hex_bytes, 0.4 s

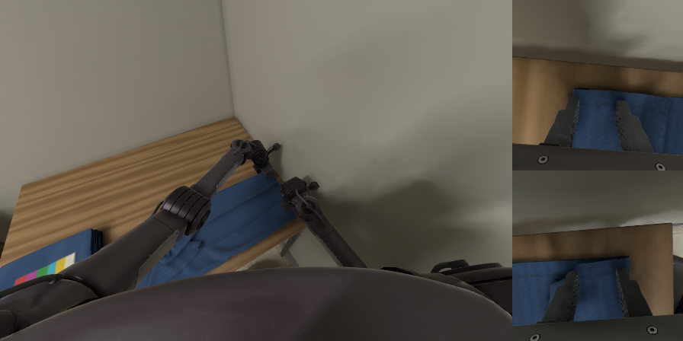R 156 684 292, 18 98 10, 49 0 -87, 38. L 59 685 476, 28 95 15, 49 0 -87, 38. Base. Head -5 54. Camera 706, 0 81 58, 100 0 0

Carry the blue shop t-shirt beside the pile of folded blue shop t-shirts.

7FF804829800800800A717F1800837800800800A85800800800800800
